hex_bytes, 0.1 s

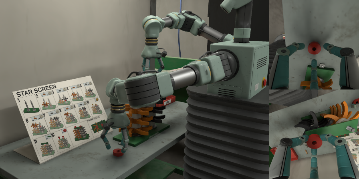R 80 272 1345, 1 100 0, -99 1 -13, 36, tips 0 -25 145, 23 13 146, -23 14 146. L -63 508 1065, 0 100 0, -100 0 -8, 60, tips 0 38 147, 33 -19 147, -33 -19 147. Base. Camera 1331, 0 25 97, 100 -1 0

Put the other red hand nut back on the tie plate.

800800800800800800D90800800800800800800800800800800800800800800800931800800800800800800800800800800800800
